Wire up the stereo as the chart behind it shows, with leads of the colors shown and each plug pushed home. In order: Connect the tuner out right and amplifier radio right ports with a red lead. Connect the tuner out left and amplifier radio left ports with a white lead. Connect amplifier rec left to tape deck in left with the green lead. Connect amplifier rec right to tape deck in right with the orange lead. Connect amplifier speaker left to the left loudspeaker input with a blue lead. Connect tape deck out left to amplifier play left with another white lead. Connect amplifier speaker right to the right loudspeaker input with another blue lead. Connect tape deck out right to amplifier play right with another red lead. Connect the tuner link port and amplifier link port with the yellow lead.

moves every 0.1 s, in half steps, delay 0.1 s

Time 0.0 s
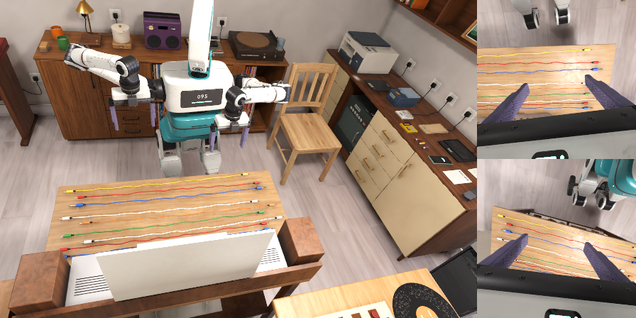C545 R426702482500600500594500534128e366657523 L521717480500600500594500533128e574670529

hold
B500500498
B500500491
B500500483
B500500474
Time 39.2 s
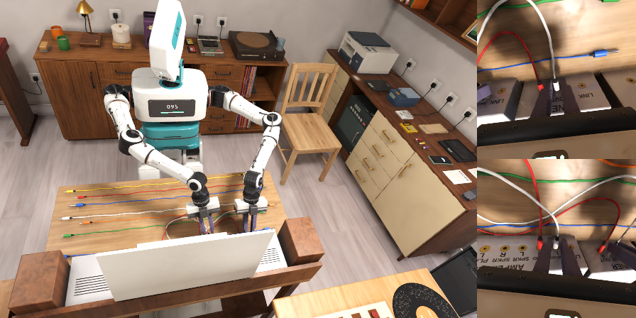C545 R512774404527590465595480522020e426702459 L553774409510591459597500522019e569696506

R457454522501510502500 L498454533500490500500
R429462517501516502500 L503458537500482500500
R402480504502526503500 L509476532500472500500
R386496493505534504500 L510496526500466500500
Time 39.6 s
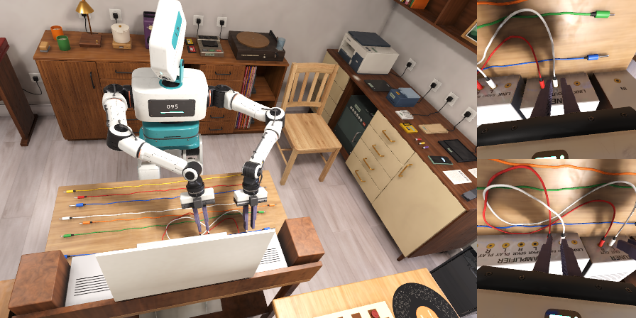C545 R503765408524590463597480515020e415694456 L553766415513591460596500530019e572692511

R383504487506538506500 L513506523502462499500
R384502485504540507500 L513506523502462499500e491486491
R387502485504540507500 L512504521500464500500e491486491
R389502486504538507500 L512504521500464500500e493496492
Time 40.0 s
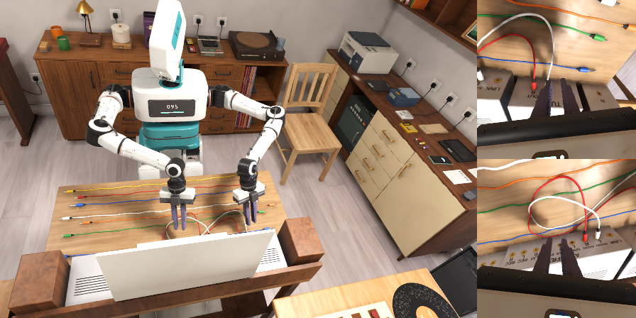C545 R479764405511591460598483488020e400689454 L556766420523591465584499554019e572690511

R394504490504538507500 L513506523500462500500
R395506492503538505500 L511504524500462500500
R396506489503538505500 L511504524500464500500
R396506489504538507500 L511502524500464500500
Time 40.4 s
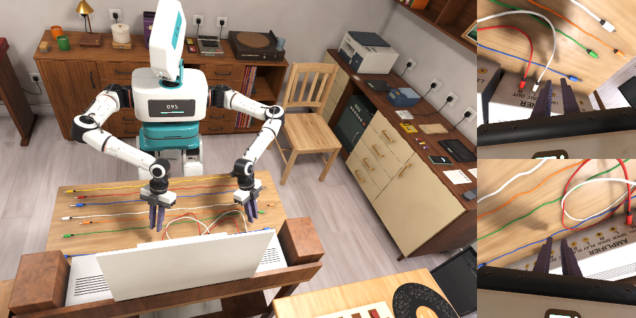C545 R455765403496592461591487461020e388687454 L558767425532591472565500576019e570690509

R392506491504540507500 L513504523502464499500
R391504494503540505500e456494508 L510504522502462499500
R391504494503538505500e457494510 L510502522500462500500
R391504494501538506500e457498510 L510502522500464500500e491494491
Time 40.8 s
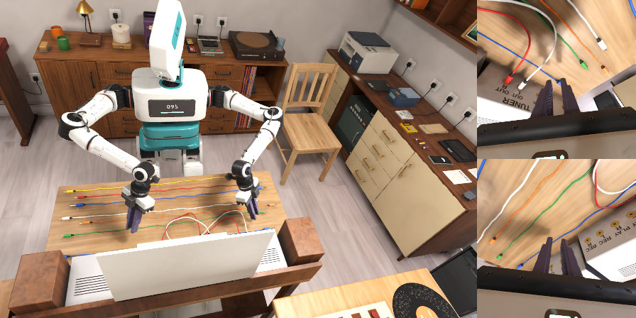C545 R431766401481592467576492435020e378686455 L561767431539591483542499591019e569690507

R392504496504538507500 L511502524500464500500
R391504497504538507500 L509502525500464500500
R388504496503538505500 L509504525500464500500
R390504495501538506500 L509504525500462500500
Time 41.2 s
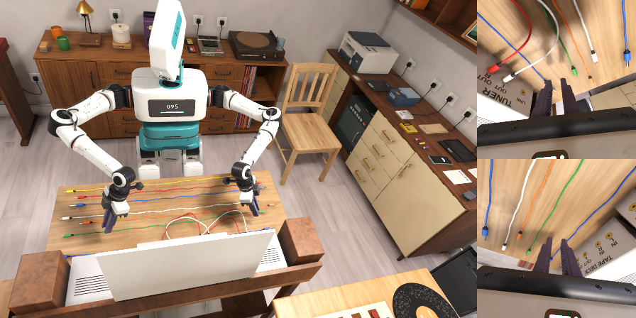C545 R407767400469592476555496416020e368686458 L563768436542591494515500599019e567690505

R391504497501536506500 L511504524502462499500
R397508500503532505500 L516510528502468499500
R407512501502522503500 L527516536500474500500
R426516502502512503500 L535520538500482500500
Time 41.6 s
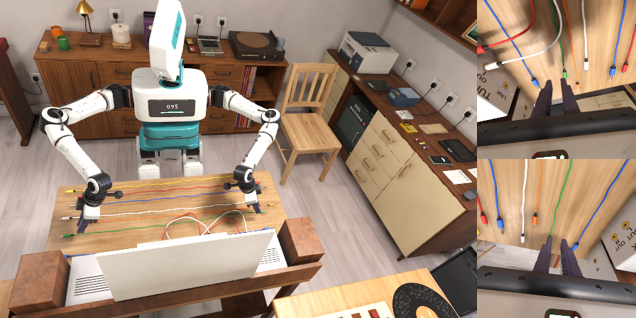C545 R384768400461591487530499405020e359688461 L565769441542590506488499599019e566691504

R448518501499506503500 L532518528500492500500e519504522
R469516501 L523514517500498500500e513500516
R487508501 L511506508e507500508
Le501500502
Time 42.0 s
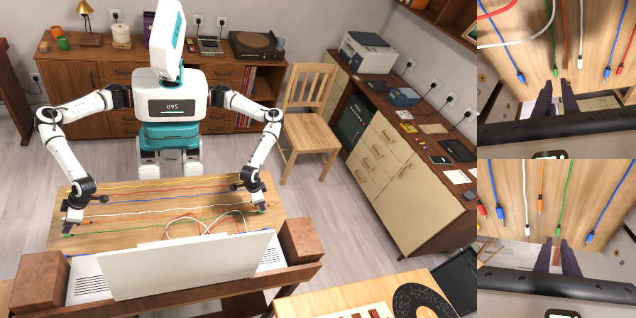C545 R371772400459591490524500403020e353690464 L572773448542590509480500598019e571692509

hold
R500498500
hold
R500500500 L500500500
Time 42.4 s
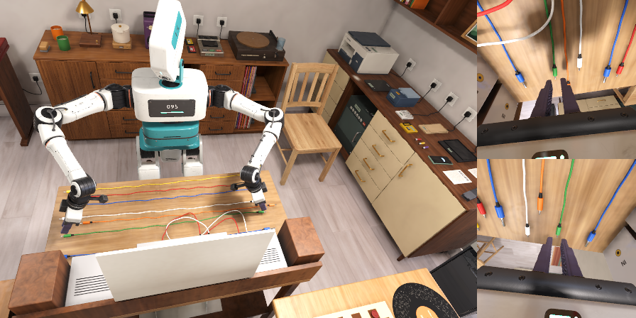C545 R371772400459591489525500403020e353691464 L572773448542590509480499598019e571692509

R502512499 L497510499500504500500
R501528497502502499500e509504495 L496522497500508500500
R500540496 L496534497500510500500
R500544496500502500500 L497542499498508501500
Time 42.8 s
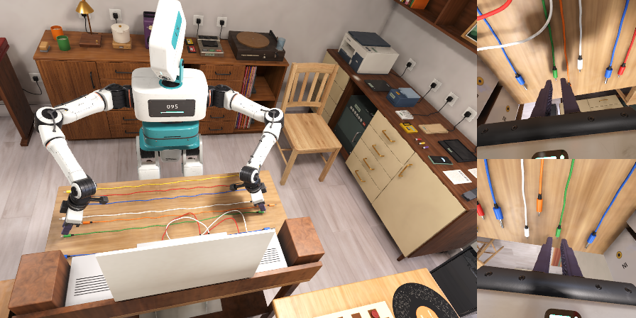C545 R371775400459591490524500403020e354691463 L572775448542590508483499598019e571693509

R501540497500502500500 L500540500
R499532498 L500532500500502500500
R499520498 L500518500
R500508500 L500506500
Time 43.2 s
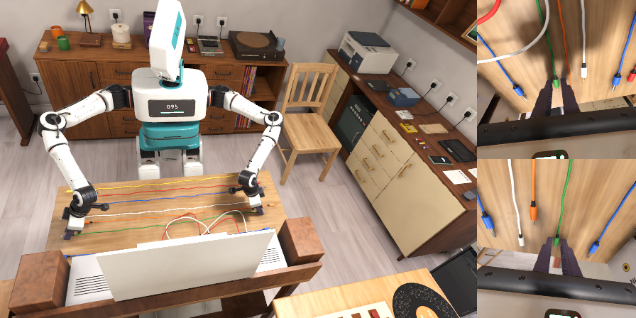C545 R371783399459591491523501403020e356695461 L571783447542591506487500599019e571697508

hold
R500502500500502500481 L500502500500500500480
hold
hold
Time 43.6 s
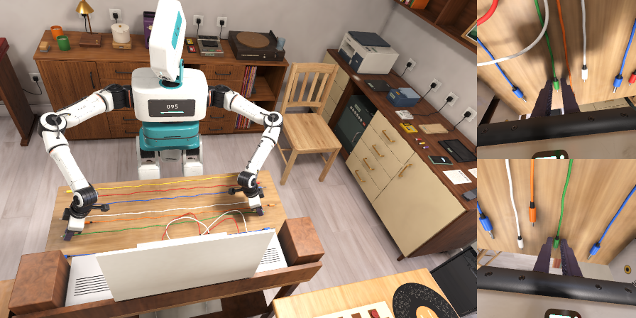C545 R371784399459591491522500402019e356695461 L571784447542591506487500599019e571697508

hold
hold
hold
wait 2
R504486503 L496484497
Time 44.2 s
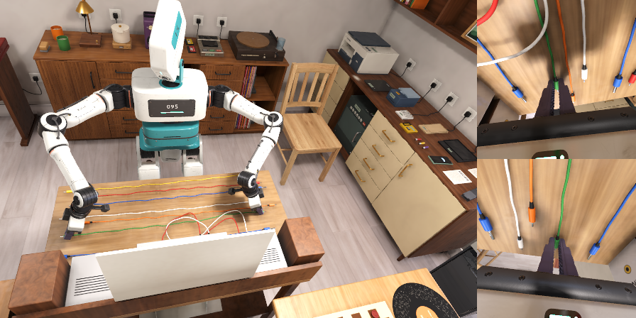C545 R371784399459591491522500402010e357695461 L571784448542591506487500599010e571697508

R506466503 L491466496e498480501
R514442501499496498500 L481446495500502500500e496468500
R523430501499492498500 L468436492498506501500
R535440497499482498500 L445442480498514501500
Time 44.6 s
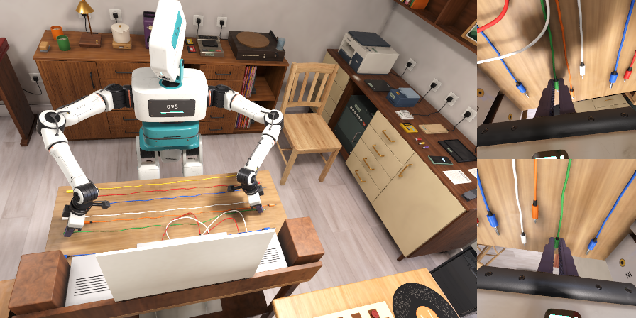C545 R372777399459591490523500403010e356692462 L569778447542591505488500599010e571694509

R544460492498472497500 L426456470497524502500
R546480488499464494500 L411476463496530505500
R546492488499464494500 L407492460496534505500e470488471
R544498489497464495500 L409500459496536505500e466490468
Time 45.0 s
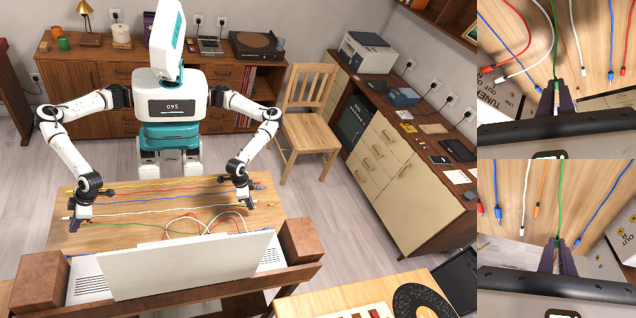C545 R381767398465592482542498409010e355688464 L554768441540591496504503600010e567690505

R543500487496464493500 L410500458493536504500
R543500487496464493500 L410500458494536506500
R543500490496464493500 L413498459494536506500
R543502490497462495500 L415498458494534506500e468498475
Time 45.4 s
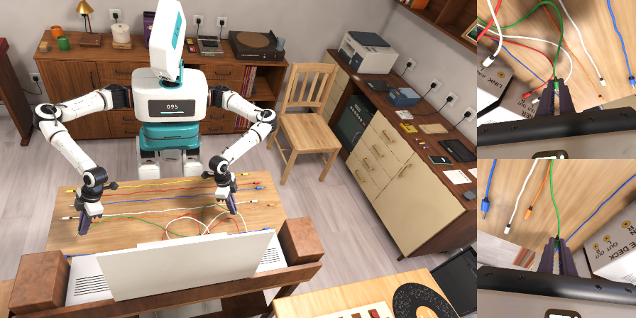C545 R391767395475592471564493424010e353688464 L534768432535592482530507595010e560689498

R543500490497464495500 L411500460493536504500e465498474
R543498490496464493500 L412500462493536504500e469502478
R542498493496464493500 L413500464494536506500e469506478
R542500493497464495500 L413500464494536506500e467508477
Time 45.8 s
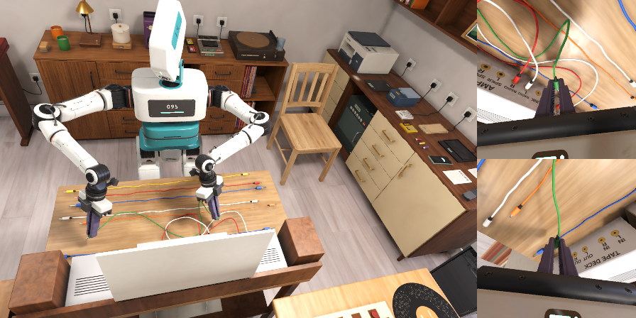C545 R401767393488592464583489445010e352689465 L515767423526592470554512583010e552689493

R544502492497464495500 L412500465493534504500e465508478
R544500492496464493500 L409500464493534504500e463508479
R542498493496464493500 L406498463494536506500e461512478
R542498493497464495500 L406500463494536506500e459514479
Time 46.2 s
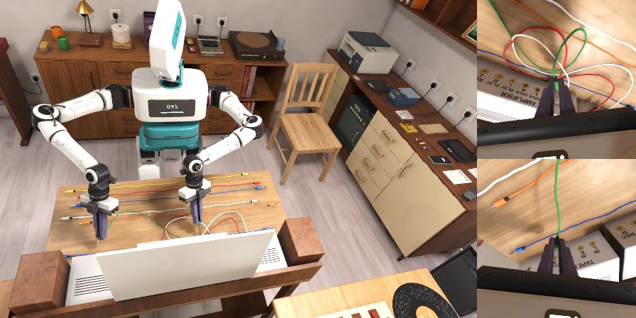C545 R410767391503592460594484469010e351690465 L496767416514591461573517566010e544691488

R544500492497464495500 L406500463493536504500e458512482
R544498494496464493500 L407500465493536504500e456512483
R543498495496464493500 L407500465493534504500
R542502493497466495500 L413502464494530506500
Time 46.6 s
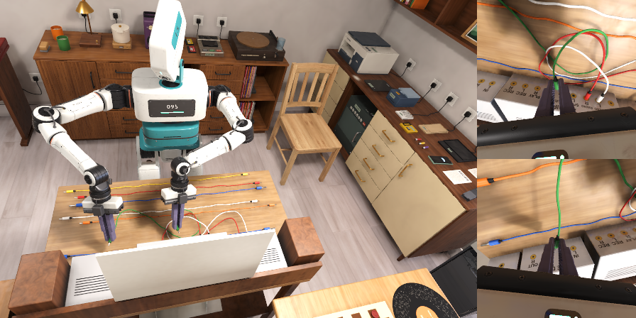C545 R420767390518590460598479496010e351692465 L475767408499590456588522543010e534693483

R540506489495470496500 L425508464496526505500
R534518488496478497500 L448518467495518503500
R530530483498484497500 L466526471497512502500
R523532483 L483530477
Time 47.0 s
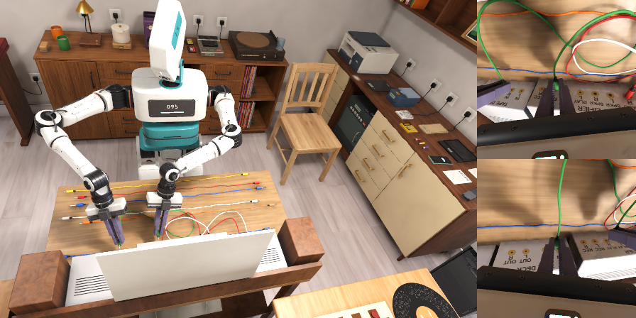C545 R428768388529589463595477519010e354695463 L459769400488588454594525524010e523699480

R515528485500498500500 L490526483
R507516492 L497516490
L501504497
hold
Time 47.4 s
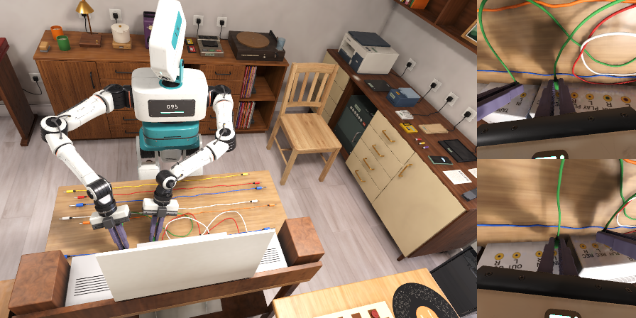C545 R432774385531588465595476522010e358698460 L456775396487588454594526522010e518704479

hold
hold
R498498497 L503498496
R499498494 L503498494
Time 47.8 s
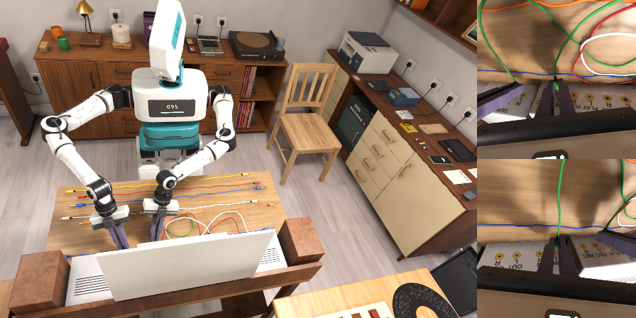C545 R432774385531588465595476522010e358698460 L456775396487588454594526522010e518704479

R500500491 L502498492
R501500490 L502500492
R501500490 L504500491
R501500490e510496494 L504500491
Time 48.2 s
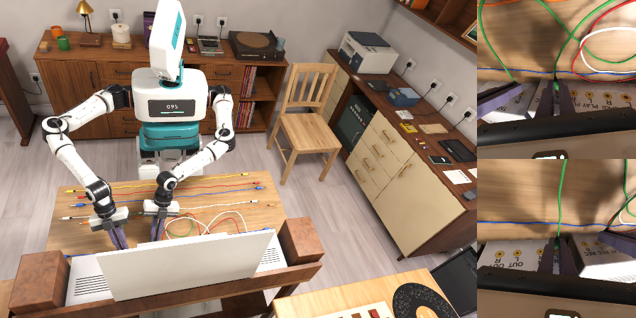C545 R432774383531588465595476522010e359699460 L457774394487588454594526522010e518704479

R501500490 L501500490
R503500489 L501500490
R502502487 L503500489
R501502486 L504500486
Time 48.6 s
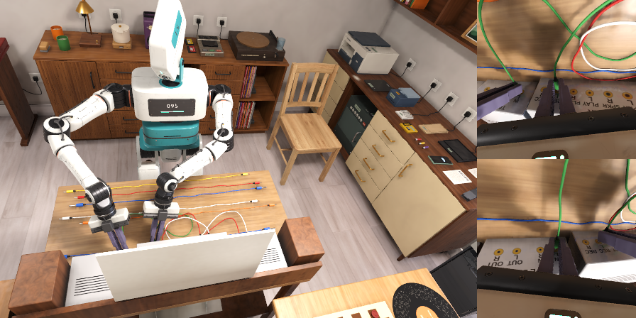C545 R432774381531588465595476522010e361698459 L457774393487588454594526522010e516704479

R501502486 L504500486
R501502486 L506500485497500499500
R502502483 L505500481
R503502480 L506500478
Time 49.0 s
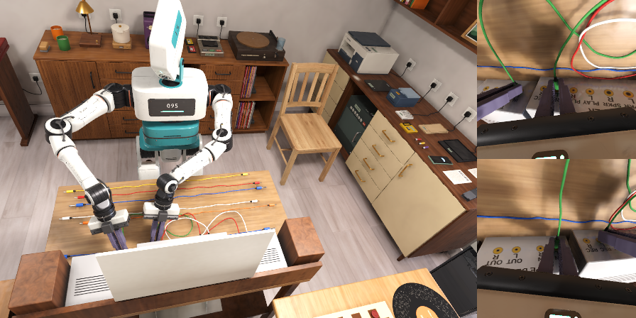C545 R432774380531589466594476522010e362699458 L458774392487588455594525522010e515705479

hold
hold
hold
R498502497 L503500496
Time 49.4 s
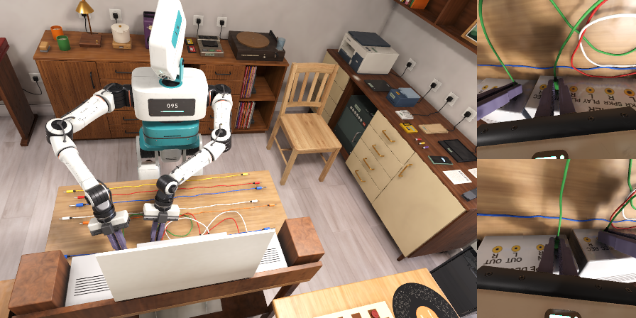C545 R432774379531589466594476522010e363699458 L458774391487588455594525522010e514705479

R497502504 L501500502
L500500504
hold
hold
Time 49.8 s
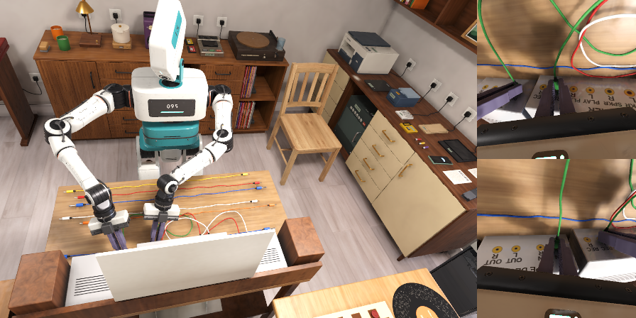C545 R432774379531588464594476522010e362699458 L458774391487587453594526521010e515705479

L500500500500500500500
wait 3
R497500504501500502515 L501500502500500500515
R497500504501500502509 L501500502500500500509
hold
hold
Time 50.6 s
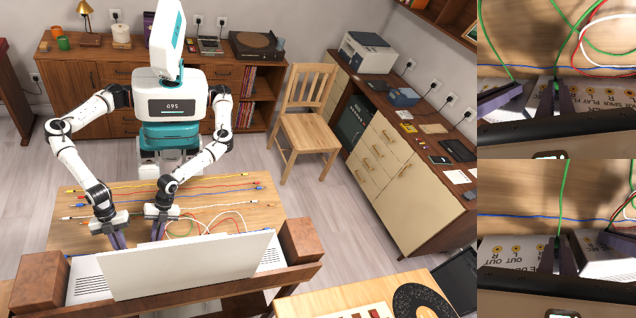C545 R432774379531588464594476522010e362699458 L458774391486587453594526521010e516705479

L498498501
hold
hold
R497488506 L502490508
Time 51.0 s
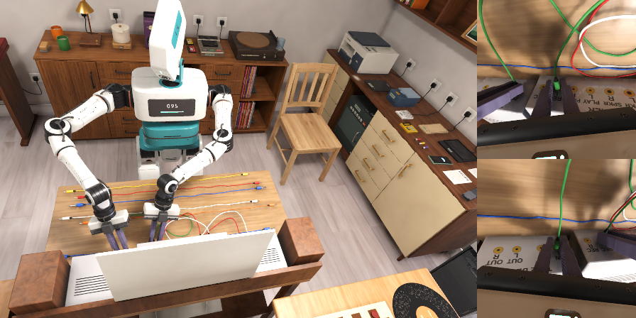C545 R432774380530588464595476522019e362699459 L458774391487587453594526521019e515705479

R490474515 L504474519
R479460523500506500500 L516460532502496499500
R472454532501512502500 L533456543502490499500
R467466532502520503500 L560470547503482498500
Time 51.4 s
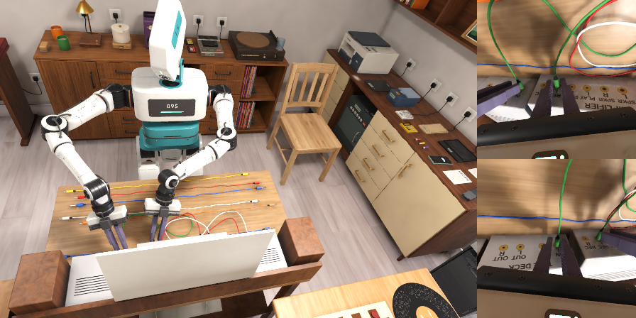C545 R430769383530588464595476521019e358696461 L459769395487588453594526522019e520701479

R469488526505530504500 L585488546505472497500e564470517
R470502521505536504500 L598500544508466498500e565474521
R473504517503536505500 L600504543508464498500e557482521
R471504518503536505500 L600504543507464496500e554486523
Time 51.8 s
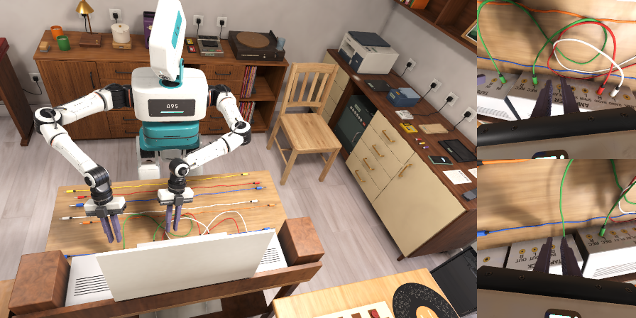C545 R423765388520590460598479500019e353691464 L476765405497589454588524540019e535695483

R471504518505536504500 L600504543507464496500e549488523
R471504518506536506500 L598504544509464495500e546486525
R474504519504534507500 L593504544509462495500
R473504522503534505500 L592502542507462496500
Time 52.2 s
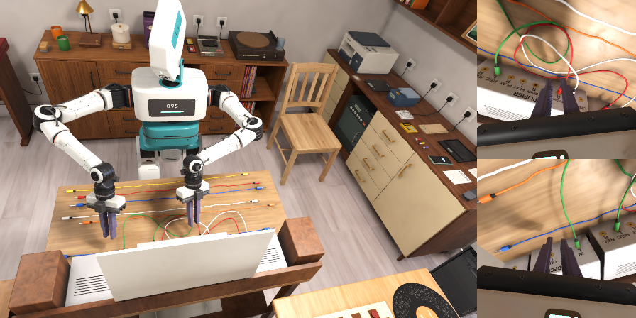C545 R417766392505591460595483473019e353689464 L497766414511591459575519563019e547692489

R471504523503536505500 L593504544507464496500
R473504522503536505500 L594504546507464496500
R477504520506536506500 L594506546507464496500e537490530
R476504518506536506500 L592506545507464496500
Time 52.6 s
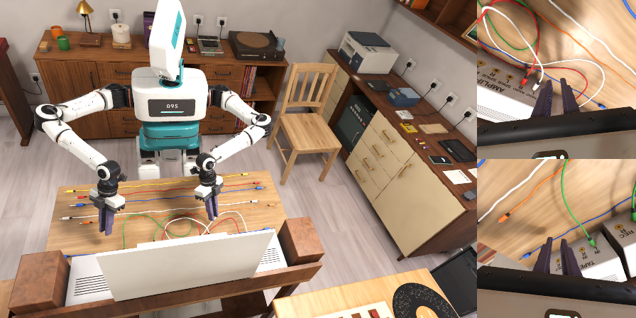C545 R411766397491592462585487449019e355688463 L517767424524592469555514582019e556691495

R474504519503536505500 L590506546507464496500
R473504522503534505500e513492495 L590506546507464496500
R473506522503534505500e513492495 L589506544506464494500
R471504523503536505500 L591504543506464494500
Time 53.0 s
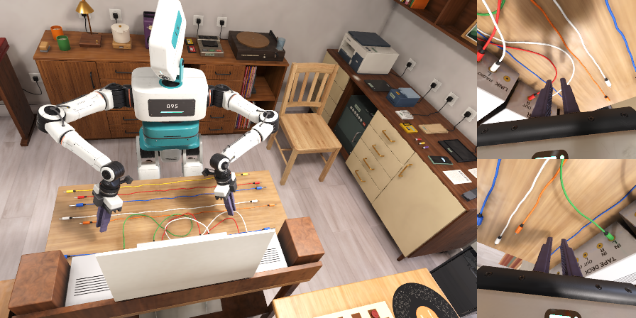C545 R405767401478592469568492428019e358686462 L537768434533592481531509595019e564691502

R472504525506536506500 L594502546507464496500
R472502525506536506500 L598502548507464496500e529500536
R472502525503536505500 L599502550507464496500e527498536
R471504525503534505500 L597502551507466496500
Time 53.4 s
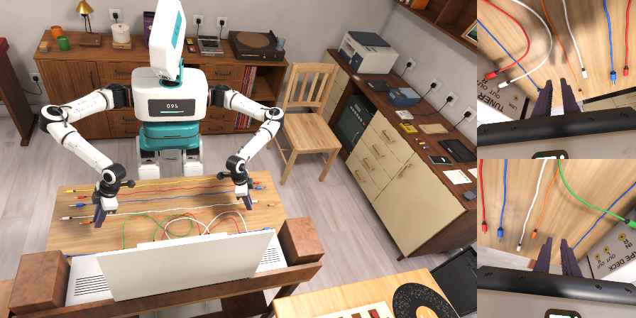C545 R399768407467592479546497412019e360686461 L558769444539592495504504600019e571691510

R470504528503534505500 L593506551505470497500
R461512529503528505500 L579512548504476495500
R449520528502518503500 L563516543503486496500
R451520523501510502500 L545516532501494497500
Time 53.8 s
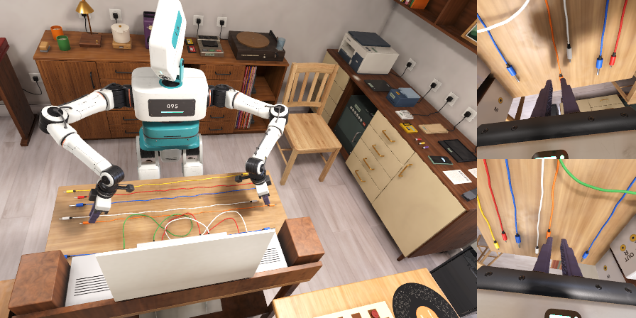C545 R392769413460591490524500403019e360687461 L578770455541591507482500598019e577693518

R466514517 L531512522
R482508508 L516506512500498500500
L505502504
hold
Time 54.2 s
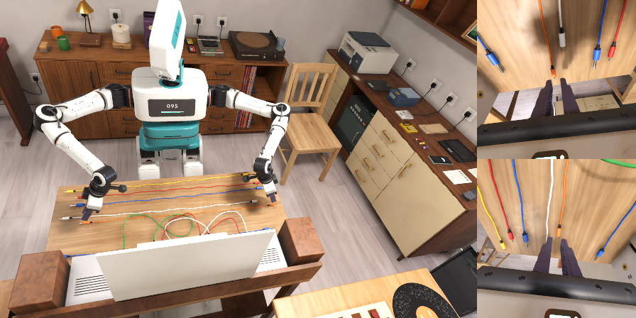C545 R384773416459591492519500402019e354689464 L585773460541591509479500598019e580695524

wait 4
R502500499
hold
hold
hold
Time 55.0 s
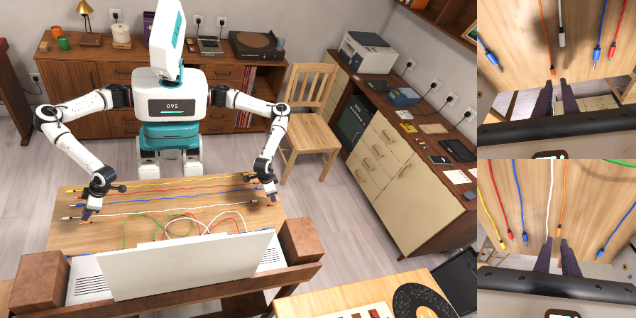C545 R384773416459591492519500402019e354689464 L585773460541591509478500598019e580695524

R500514500 L500514496500502500500e496496493
R501530497 L501530490
R501540497500498500500 L501540490502502499500
R501542497 L501544493
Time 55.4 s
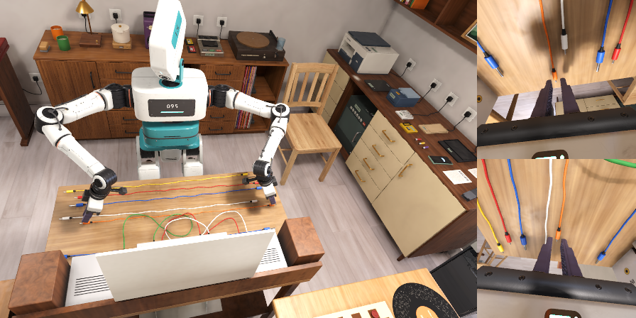C545 R384777416459591492519500402019e354690463 L585777459541591509479500598019e579695522

R498538497499498498500e506510494 L501538497
R498528497 L502528499
R499514498 L500516500
R500506500
